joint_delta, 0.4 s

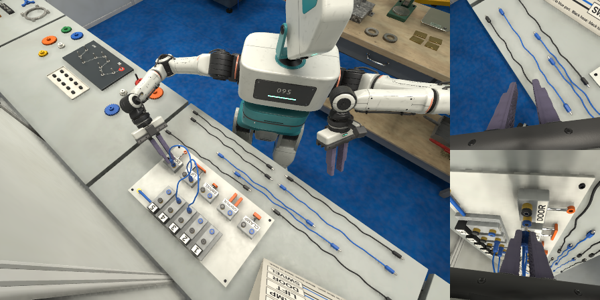R joints 138 122 -128 114 -73 77 125, 363 -395 939, 43 57 -70, -80 60 0, 13. L joints 132 45 -102 141 -80 96 -54, 343 219 1057, 39 28 -88, 57 -82 0, 28. Torso joints 350. Base. Camera 737 -93 1767, -48 -9 -87, -19 98 0

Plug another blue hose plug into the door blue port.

R498500491499498491496487 B500500500
